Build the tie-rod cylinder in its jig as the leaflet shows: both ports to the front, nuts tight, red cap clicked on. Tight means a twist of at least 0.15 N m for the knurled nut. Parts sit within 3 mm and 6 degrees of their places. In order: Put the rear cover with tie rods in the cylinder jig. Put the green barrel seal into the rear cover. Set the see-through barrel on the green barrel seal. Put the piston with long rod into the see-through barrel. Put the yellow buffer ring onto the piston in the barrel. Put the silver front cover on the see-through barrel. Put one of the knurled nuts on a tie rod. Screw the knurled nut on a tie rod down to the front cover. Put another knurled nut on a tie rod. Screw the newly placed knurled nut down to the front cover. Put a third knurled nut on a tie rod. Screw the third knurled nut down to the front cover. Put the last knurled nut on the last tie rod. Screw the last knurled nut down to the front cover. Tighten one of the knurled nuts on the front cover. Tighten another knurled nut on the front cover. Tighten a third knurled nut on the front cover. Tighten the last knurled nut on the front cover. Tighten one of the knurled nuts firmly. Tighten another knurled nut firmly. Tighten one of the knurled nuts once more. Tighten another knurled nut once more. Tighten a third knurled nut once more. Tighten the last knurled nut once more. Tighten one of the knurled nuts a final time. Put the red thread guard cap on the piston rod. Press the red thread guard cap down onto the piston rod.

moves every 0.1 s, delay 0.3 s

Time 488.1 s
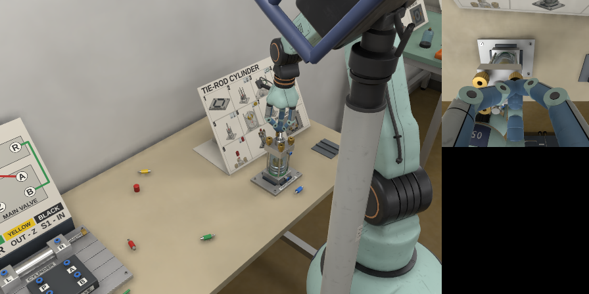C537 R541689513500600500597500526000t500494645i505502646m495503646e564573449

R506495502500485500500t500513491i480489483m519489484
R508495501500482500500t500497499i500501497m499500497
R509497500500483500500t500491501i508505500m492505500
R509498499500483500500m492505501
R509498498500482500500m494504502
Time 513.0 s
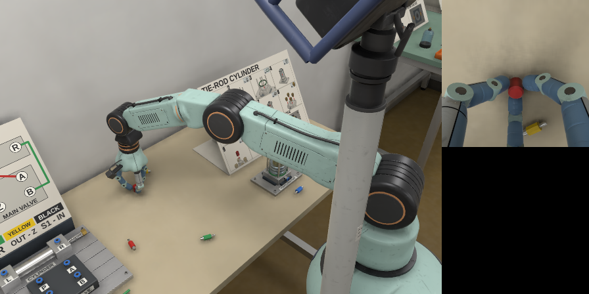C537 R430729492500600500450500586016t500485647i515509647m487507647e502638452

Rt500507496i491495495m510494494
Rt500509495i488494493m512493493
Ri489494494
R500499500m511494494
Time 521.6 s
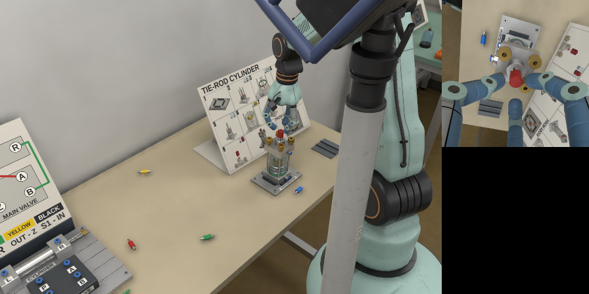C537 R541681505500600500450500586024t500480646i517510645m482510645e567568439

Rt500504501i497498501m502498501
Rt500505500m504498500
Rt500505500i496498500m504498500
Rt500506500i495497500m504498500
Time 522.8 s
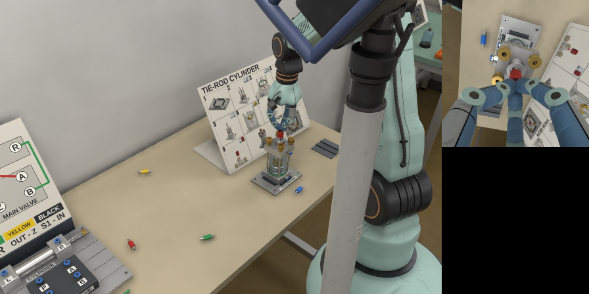C537 R541681505500600500450500586000t500493648i507504648m492505648e567568440

R500505500t500523485i472483476m526484478
R500506500i472483477
R501509500
R501511500m526485479
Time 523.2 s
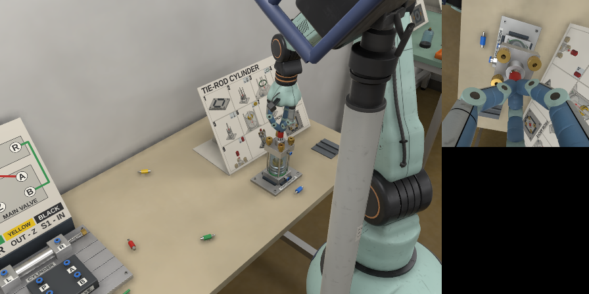C537 R541682505500600500450500586000t500495647i505504647m494504647e567568440

R501513500
R501514500i473483478
hold
hold
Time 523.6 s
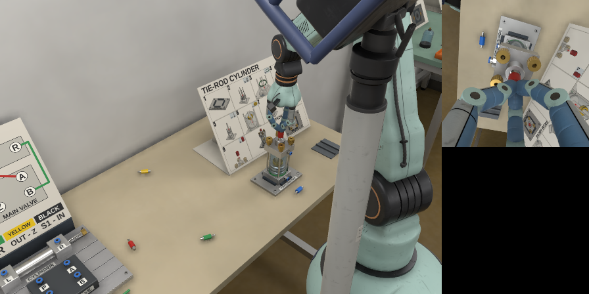C537 R541682505499600501450499586000t500495646i505504647m494504646e567568440

R501509500
R501504500
R501497500
R501489500t500521486m525485479
R503479498t500511492i483489486m516490487
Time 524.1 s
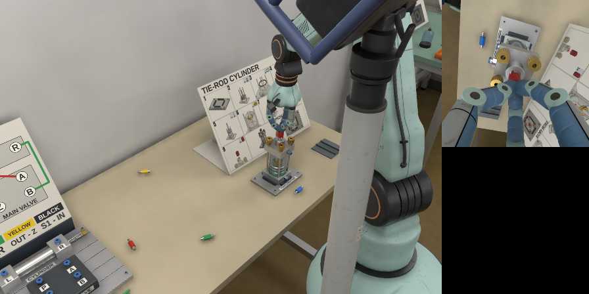C537 R541682505499600500450500586000t500495646i505504647m494504646e567568440

R505474495t500492498i503500496m497501497
R508473491t500482499i518509499m483509500
R512474488t500479501i519510501m482511501
R514480487
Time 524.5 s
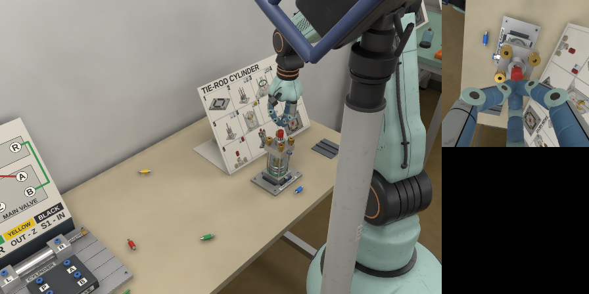C537 R542673504500600500450500586001t500491645i507504645m492504645e569566435

R513487487
R508494491
Ri501501500
hold
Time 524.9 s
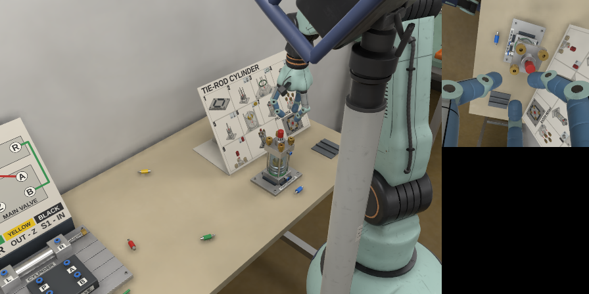C537 R547666499499600500450500586038t500472647i523513647m476513646e573563426

hold
hold
hold
hold
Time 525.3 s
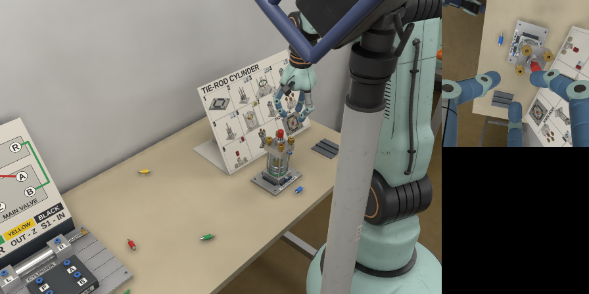C537 R548665498500600500450500586040t500472647i524514647m475514646e573563425

hold
hold
hold
hold
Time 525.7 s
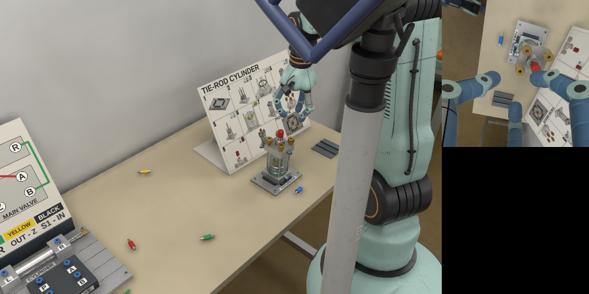C537 R548665498500600500450500586040t500472647i524514647m475514646e573563425

hold
hold
hold
hold
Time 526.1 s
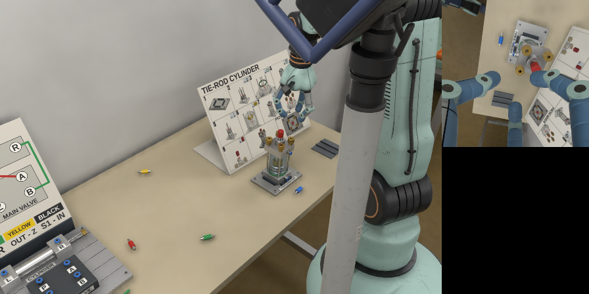C537 R548665498500600500450500586040t500472647i524514647m475514646e573563425

done
